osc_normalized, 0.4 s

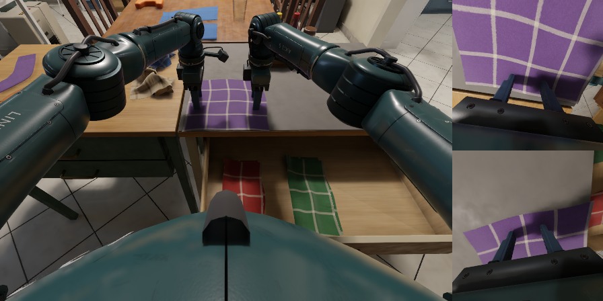R 633 -93 763, 0 0 -100, -100 2 0, 51. L 637 91 763, 0 0 -100, -100 2 0, 52. Base. Head 0 52. Camera 104 0 1181, 62 0 -79, 0 -100 0

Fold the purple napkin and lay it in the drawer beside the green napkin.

[0.000, -0.001, -0.037, 0.000, 0.000, 0.000, 0.07, -0.004, 0.001, -0.014, 0.000, 0.000, 0.000, 0.05, 0.000, 0.000, 0.000, 0.000, 0.000]
